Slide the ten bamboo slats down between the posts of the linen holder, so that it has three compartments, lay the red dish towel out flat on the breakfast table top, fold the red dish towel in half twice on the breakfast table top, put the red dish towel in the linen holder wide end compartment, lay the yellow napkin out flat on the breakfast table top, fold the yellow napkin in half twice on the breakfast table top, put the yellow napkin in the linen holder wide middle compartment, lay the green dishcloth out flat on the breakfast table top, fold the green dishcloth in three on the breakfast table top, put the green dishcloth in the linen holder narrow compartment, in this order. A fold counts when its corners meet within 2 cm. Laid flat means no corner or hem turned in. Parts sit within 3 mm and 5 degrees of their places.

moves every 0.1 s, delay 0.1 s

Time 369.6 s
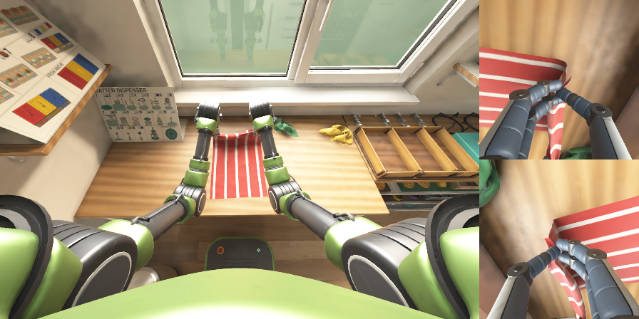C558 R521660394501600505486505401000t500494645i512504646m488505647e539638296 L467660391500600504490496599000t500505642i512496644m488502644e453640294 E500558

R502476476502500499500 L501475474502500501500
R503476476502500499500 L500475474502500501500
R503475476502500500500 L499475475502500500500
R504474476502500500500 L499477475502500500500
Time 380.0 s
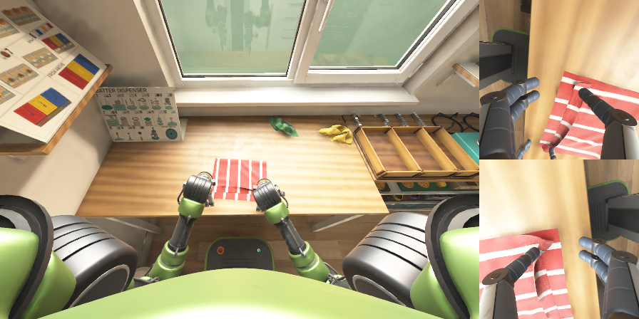C558 R523684309500600495486495401060t500461646i512538646m488538646e567651226 L463672313501600497486504599060t500539645i512462646m488462647e435652225 E500558

R477501499 L453480515504492502500
R476501501 L453480514504493501500
R476501501500499501500 L454480513505492501500
R476501501500498501500 L455481512505493502500
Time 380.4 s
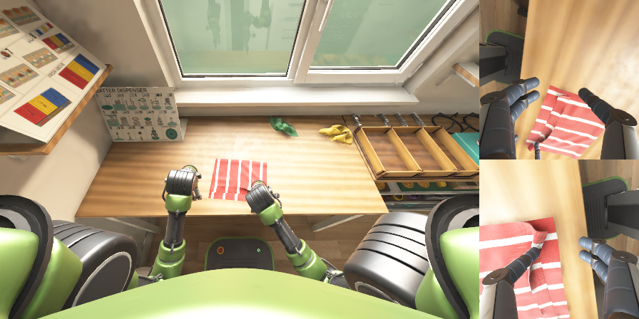C558 R517684308500600495486495401060t500461646i512538646m488538646e567652230 L449666318500600501478499598060t500539645i512462646m488462647e440652226 E500558

R476501501 L456482512505492502500
R476500501500498500500 L458482513504493502500
R476499501500497500500 L463485512503493501500
R476499502 L470488511503495501500
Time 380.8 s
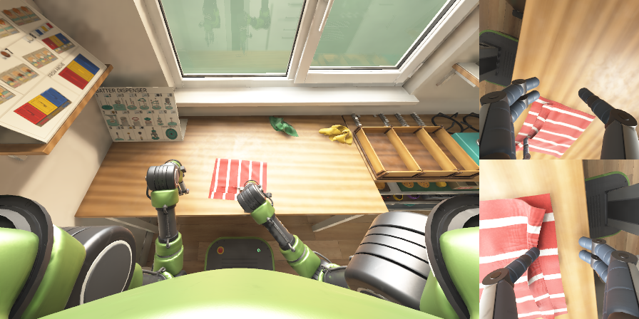C558 R509684309500600495487495401060t500461646i512538646m488538646e565653235 L435660322499600506470494595060t500539645i512462646m488462647e444653231 E500558

R476499502500497500500 L481492507
R477499502
R479499500500498500500
R482498500500498501500 L499499500
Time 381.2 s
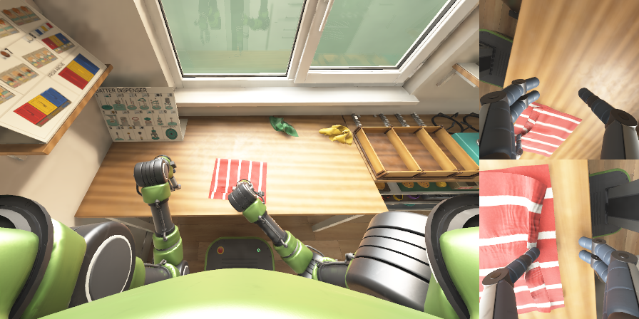C558 R502684309500600495490495401060t500461646i512538646m488538646e561654239 L427657325498600508466492594060t500539645i512462646m488462647e445654235 E500558

R486499499
R489499500
R494500499500499500500
R497500499
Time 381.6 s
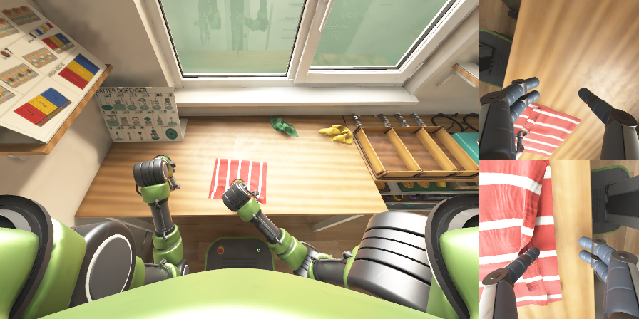C558 R497684310500600495492495400060t500461646i512538646m488538646e558654242 L427657325498600508466492594060t500539645i512462646m488462647e445654236 E500558

hold
hold
hold
R501495500
R502490502
